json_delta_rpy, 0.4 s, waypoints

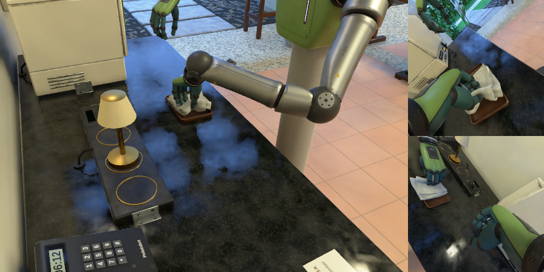R 472 -243 170, -1 0 -100, 90 43 -1, 31, tips 15 24 124, 21 69 125, 4 70 125, -12 69 121, -28 72 109. L 501 37 36, -1 -7 -100, 6 100 -7, 6, tips 17 -38 124, 24 -59 126, 4 -58 125, -13 -53 122, -29 -56 110. Camera 869 924 600, -34 -73 -59, -91 42 1

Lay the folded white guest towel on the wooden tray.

{"right": {"position": {"x": 0.0, "y": -0.1, "z": -0.1}, "thumb": {"thumb_x": -0.2, "thumb_y": -0.4, "thumb_z": 0.2}, "index": {"index_x": 0.0, "index_y": -0.1, "index_z": 0.0}, "middle": {"middle_x": 0.0, "middle_y": 0.2, "middle_z": 0.1}, "little": {"little_x": 0.2, "little_y": -0.1, "little_z": -0.2}}, "left": {"position": {"x": 0.1, "y": -1.8, "z": 3.7}, "grip": 0.53, "thumb": {"thumb_x": -1.7, "thumb_y": 21.9, "thumb_z": 0.6}, "index": {"index_x": -3.9, "index_y": -22.9, "index_z": -2.2}, "middle": {"middle_x": 0.0, "middle_y": -21.2, "middle_z": -0.3}, "ring": {"ring_x": 0.6, "ring_y": -24.3, "ring_z": -0.6}, "little": {"little_x": 1.7, "little_y": -22.2, "little_z": -1.1}}}
